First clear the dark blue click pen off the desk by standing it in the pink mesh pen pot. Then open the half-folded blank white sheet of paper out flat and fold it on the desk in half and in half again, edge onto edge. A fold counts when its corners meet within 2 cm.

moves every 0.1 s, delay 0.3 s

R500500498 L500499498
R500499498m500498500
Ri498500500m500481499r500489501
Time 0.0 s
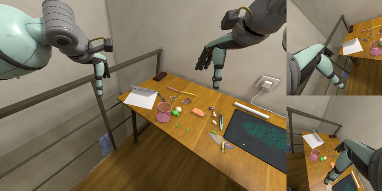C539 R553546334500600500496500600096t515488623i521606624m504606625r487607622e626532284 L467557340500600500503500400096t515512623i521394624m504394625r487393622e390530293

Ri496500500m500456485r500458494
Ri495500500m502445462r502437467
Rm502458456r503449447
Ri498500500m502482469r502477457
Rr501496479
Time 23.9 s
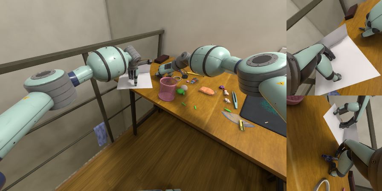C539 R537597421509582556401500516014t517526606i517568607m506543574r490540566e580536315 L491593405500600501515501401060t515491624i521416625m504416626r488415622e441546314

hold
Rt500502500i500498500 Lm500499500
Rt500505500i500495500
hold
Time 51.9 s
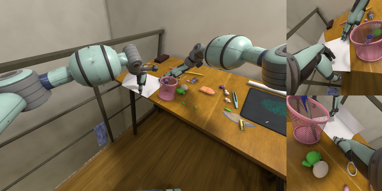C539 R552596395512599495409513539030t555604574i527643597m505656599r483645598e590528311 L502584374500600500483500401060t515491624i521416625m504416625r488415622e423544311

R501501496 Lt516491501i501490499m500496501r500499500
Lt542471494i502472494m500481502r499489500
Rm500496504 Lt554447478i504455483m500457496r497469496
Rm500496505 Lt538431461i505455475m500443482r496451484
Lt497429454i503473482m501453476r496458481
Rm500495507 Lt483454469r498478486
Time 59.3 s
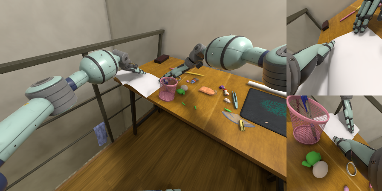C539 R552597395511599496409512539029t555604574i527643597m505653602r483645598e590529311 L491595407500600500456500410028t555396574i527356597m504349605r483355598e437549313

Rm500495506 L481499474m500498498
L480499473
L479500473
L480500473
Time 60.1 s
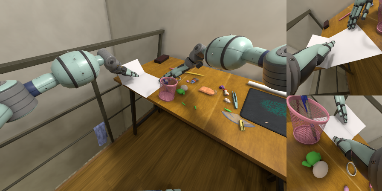C539 R552596395511599496409512539029t555604574i527643597m505653602r483645598e590529311 L478592388500600500456500410029t555396574i527356597m504347602r483355598e409551306

L486507488
L489512496
L493515501e504508501
L494516502500500500500e505507502
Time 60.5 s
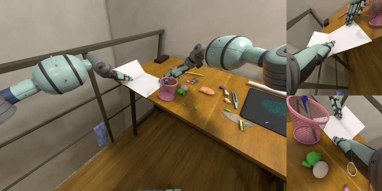C539 R552596395511599496409512539029t555604574i527643597m504653602r483645598e590529311 L470594380500600500456500410029t555396574i527356597m504347602r483355598e399552300

L497512501
Rm500496505 L498510500
L499509499m500501502
hold
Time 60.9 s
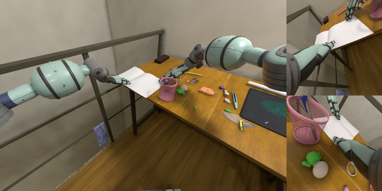C539 R552597395511599496409512539029t555604574i527643597m504653602r483645598e590529311 L468600381500600500456501410030t555396574i527356597m505345599r483355598e398554299

hold
Rm501496504 Lm500504506
hold
Li499501501m499505506r500502502
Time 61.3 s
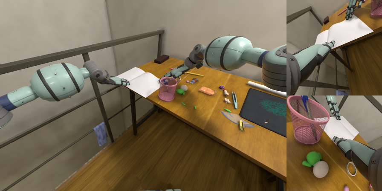C538 R552597395511599496409512539029t555604574i527643597m504654602r483645598e590529311 L467601382501600502456502410032t555396574i527356596m505343597r483354596e397555299

Lm499505506
Li499501501m499506507
hold
Lm500507507
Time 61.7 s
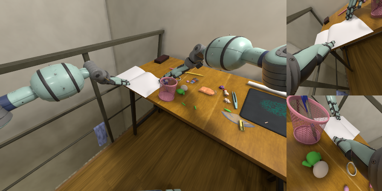C538 R552597395511599496409512539029t555604574i527643597m504654602r483645598e590529311 L468601382501600502456503410031t555396574i527356597m505344598r482355597e397555299

Li501500500m500507507
Rm500495505 Lm500507507
Lm500507507r500499499
Lm500507507
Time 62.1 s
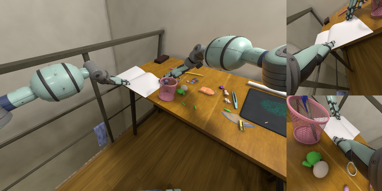C538 R552597395511599496409512539029t555604574i527643597m504654601r483645598e590529311 L468600382502600503456504410030t555396574i526357597m504344600r482356598e397556299

Lm501505504
Rm500495506 Lm501506505
Lm501504502
hold
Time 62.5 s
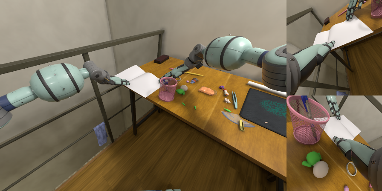C538 R552597395511599496409512539029t555604574i527643597m504653601r483645598e590529311 L468600382502600503456504410030t555396574i527357597m504345600r482355597e397556299

Lm501504503
Lm500506506r500501501
Rm501495505 Li500501501m500509509
Lm500510511r499502502
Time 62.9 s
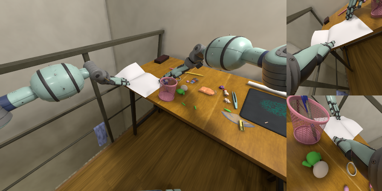C538 R552597395511599496409512539029t555604574i527643597m504653602r483645598e590529311 L467601382501600502456503410031t555396574i527356596m505344596r483354596e397556299

hold
Li500501501m500510512
Lm500510512r499501502
Lm500508511
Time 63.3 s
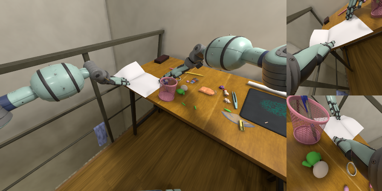C538 R552597395511599496409512539029t555604574i527643597m504653602r483645598e590529311 L467601382501600502456503410030t555396574i527357596m505345597r483355597e397555299

Lm500509511r500500501
Li500499500m500510512
Lm500510511r500500499
Rm500496505 Lm500510511r500498497
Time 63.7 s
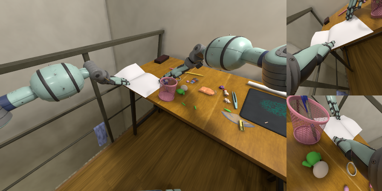C538 R552597395511599496409512539029t555604574i527643597m504653602r483645598e590529311 L467600382501600503456503410030t555396574i527357597m504344599r482355598e397555299

Lr500498497
Lm500510511r500498497
Lm500511511
Lr500497496
Rm501496504 Lm500511511
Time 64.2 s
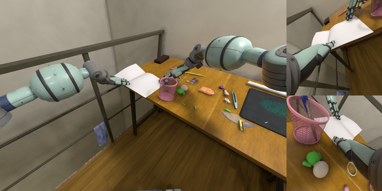C538 R552597395511599496409512539029t555604574i527643597m504653602r483645598e590529311 L467600382501600503456504410030t555396574i527356597m504345600r482356599e397556299

Lm500512512r501497495
Lm500512513r500498497
Rm500496504 Lr500499498
L500504498m500513513
L500501499496500501500m500512512
L500495498497500501500m500513513
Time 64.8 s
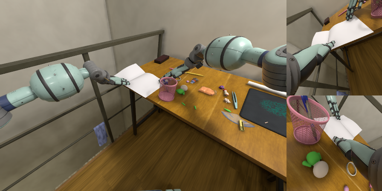C538 R552597395511599496409512539029t555604574i527643597m504653602r483645598e590529311 L468600382502600503456504410030t555396574i527356597m504345600r483356599e397555299

Rm500496505 L500489497498500501500
L503483496499500500500
L507480496m500505504r500497497
L513482500m500494494
